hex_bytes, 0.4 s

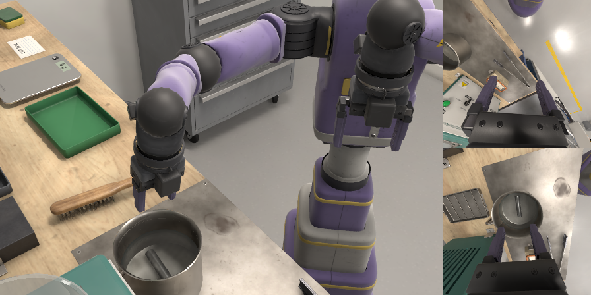R -109 546 511, -15 98 9, 83 8 55, 43. L 198 438 517, 0 100 0, 99 0 -13, 68. Camera 748, -1 66 75, 100 1 0

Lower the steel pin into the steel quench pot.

840848772800800800000801801802800800800000
